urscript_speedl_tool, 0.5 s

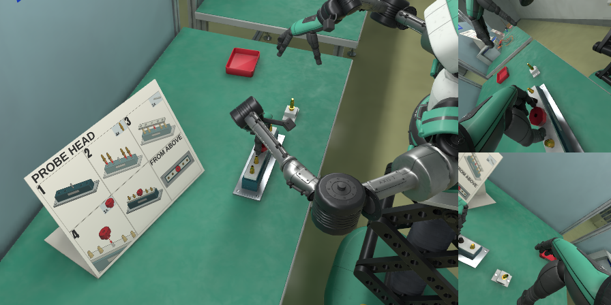R 206 816 1193, 0 100 0, -92 0 40, 96, tips 15 -12 123, 21 106 124, 4 106 125, -13 107 122, -28 104 102. L 93 949 968, 1 100 0, -33 0 -95, 30, tips 15 -16 125, 15 -78 126, 6 -43 74, -10 -41 66, -21 -39 60. Base. Camera 1036, 0 71 70, 100 0 0

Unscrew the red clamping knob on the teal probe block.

speedl(in_tool([0.000, 0.000, 0.000, 0.00, 0.00, 0.00]), a=5) # right
rq_move(0) # right
set_thumb([0.000, 0.000, 0.000]) # right
set_index([0.000, 0.000, 0.000]) # right
set_middle([0.000, 0.000, 0.000]) # right
set_ring([0.000, 0.000, 0.000]) # right
set_little([0.000, 0.000, 0.000]) # right
speedl(in_tool([0.000, 0.000, 0.000, 0.00, 0.00, 0.00]), a=5) # left
rq_move(240) # left
set_thumb([0.002, -0.027, -0.003]) # left
set_index([0.002, 0.032, -0.003]) # left
set_middle([0.000, 0.001, -0.002]) # left
set_ring([0.000, 0.000, -0.004]) # left
set_little([-0.001, 0.000, -0.004]) # left
set_base([0.000, 0.000, 0.000])
